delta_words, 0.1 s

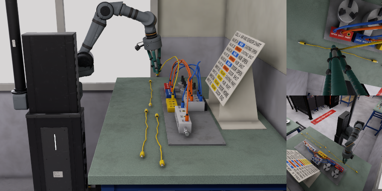R 76 460 1994, 16 98 14, 83 -6 -56, 18. Base. Camera 1444, 0 29 96, 100 1 0

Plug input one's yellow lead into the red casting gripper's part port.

R left 1 up 2 near 14 tipnear 6 ccw 5 tipright 6 close 18 B500500500
